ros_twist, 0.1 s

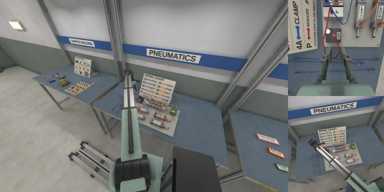R 314 -755 175, -32 5 -94, 15 99 0, 25. Base. Camera -23 88 852, 20 -74 -65, -96 -27 0

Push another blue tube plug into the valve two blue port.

twist: {linear: {x: 0.051, y: -0.147, z: -0.071}, angular: {x: -0.03, y: 0.46, z: 1.01}}
gripper: {position: 0.025}
cmd_vel: {linear: {x: 0.000, y: 0.000}, angular: {z: 0.00}}
